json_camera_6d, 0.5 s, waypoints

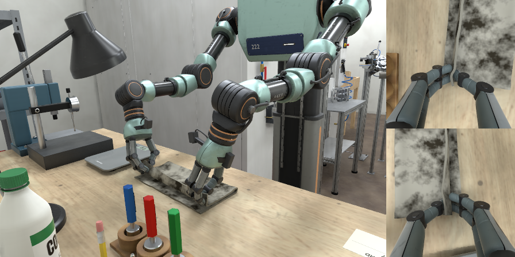R -141 116 800, 24 96 -16, -74 7 -67, 0, tips 0 -12 146, 12 5 146, -12 5 146. L 17 154 621, -28 89 36, 70 -6 71, 0, tips 0 11 146, 12 -5 146, -12 -5 146. Camera 1241, -5 -97 -26
{"right": {"position": [-0.141, 0.116, 0.800], "rotation": [0.628, -0.272, -0.729, -0.742, 0.074, -0.666], "gripper": 0.000, "thumb": [0.000, -0.012, 0.146], "index": [0.012, 0.005, 0.146], "middle": [-0.012, 0.005, 0.146]}, "left": {"position": [0.017, 0.154, 0.621], "rotation": [-0.653, -0.451, 0.609, 0.704, -0.065, 0.707], "gripper": 0.000, "thumb": [0.000, 0.011, 0.146], "index": [0.012, -0.005, 0.146], "middle": [-0.012, -0.005, 0.146]}}

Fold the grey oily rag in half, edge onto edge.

{"right": {"position": [-0.141, 0.116, 0.800], "rotation": [0.628, -0.272, -0.729, -0.742, 0.074, -0.666], "gripper": 0.028, "thumb": [0.000, -0.024, 0.145], "index": [0.012, 0.022, 0.146], "middle": [-0.012, 0.022, 0.147]}, "left": {"position": [0.017, 0.154, 0.621], "rotation": [-0.653, -0.450, 0.609, 0.704, -0.065, 0.707], "gripper": 0.028, "thumb": [0.000, 0.023, 0.146], "index": [0.012, -0.022, 0.147], "middle": [-0.012, -0.022, 0.146]}}
